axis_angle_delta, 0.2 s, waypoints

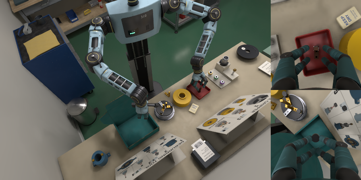R 591 -142 252, 0 0 -100, 93 -38 0, 14, tips 18 -16 130, 19 14 130, -19 6 127, -19 -5 127. L 434 326 60, 34 7 -94, 8 -100 -5, 33, tips 19 24 131, 19 -25 131, -19 -23 131, -19 24 131. Base. Camera 997 -176 1138, -55 3 -84, 27 95 -15

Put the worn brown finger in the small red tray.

right position: 0.0 0.0 0.0; rotation: 0.99 -0.15 -0.02 0.1; gripper: 0.0; thumb: 0.0 1.4 -0.6; index: 0.3 -2.3 -1.2; middle: 0.0 -1.3 -0.7; ring: 0.0 1.3 -0.7
left position: -0.4 -0.1 1.7; gripper: 3.3; thumb: 0.0 0.0 0.0; index: 0.0 0.0 0.0; middle: 0.0 0.1 0.0; ring: 0.0 -0.1 0.0
base: 0.0 0.0 0.0
